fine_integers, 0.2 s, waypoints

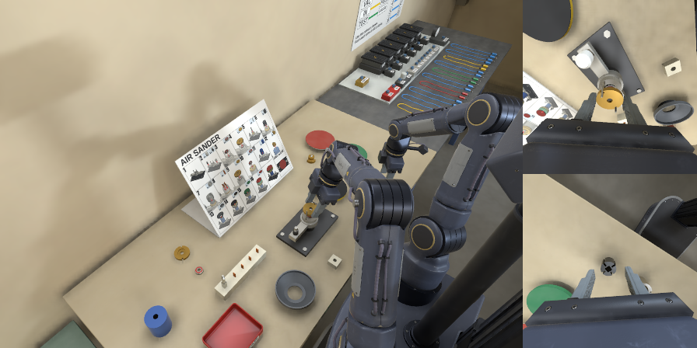R 291 -442 61, 0 0 -100, -57 82 0, 55. L 401 -120 111, 18 23 -96, -79 61 -1, 49. Base. Camera 89 508 969, 44 -54 -72, -77 -63 -1
29053,-44241,6120,9383,-29971,-66,5473,40139,-12016,11108,-12667,25730,1790,4911,0,0,0

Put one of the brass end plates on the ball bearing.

29032,-44230,6134,9400,-29976,-39,5453,40057,-11983,10638,-12695,25755,1811,3763,-7,-2,-1
